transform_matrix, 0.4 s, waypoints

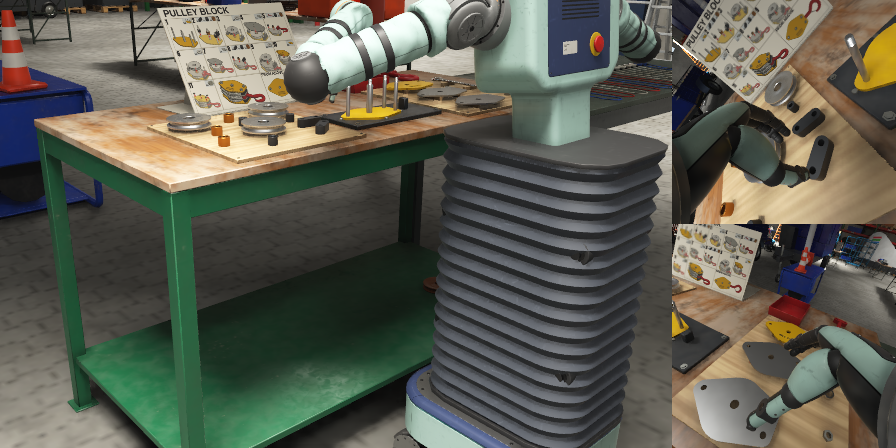R 407 -361 1027, -2 52 -85, 100 4 0, 81, tips 13 -10 103, 18 89 104, 3 90 105. L 422 257 944, 0 0 -100, -100 -8 0, 44, tips 13 -11 105, 18 -67 105, 3 -68 106. Base. Camera -827 1322 1248, 70 -62 -35, -66 -75 1
right matrix: -0.033 0.999 -0.020 0.407 0.852 0.038 0.522 -0.361 0.522 0.000 -0.853 1.027; gripper: 0.081; thumb: 0.013 -0.010 0.103; index: 0.018 0.089 0.104; middle: 0.003 0.090 0.105
left matrix: 0.075 -0.997 0.002 0.422 -0.997 -0.075 0.000 0.257 0.001 -0.001 -1.000 0.944; gripper: 0.044; thumb: 0.013 -0.011 0.105; index: 0.018 -0.067 0.105; middle: 0.003 -0.068 0.106
base: 0.000 0.000 0.000

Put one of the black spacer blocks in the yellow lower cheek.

right middle: 0.003 0.089 0.105
left matrix: 0.542 -0.841 0.002 0.420 -0.841 -0.542 0.002 0.262 -0.001 -0.003 -1.000 0.935; thumb: 0.013 -0.012 0.105; index: 0.018 -0.067 0.106
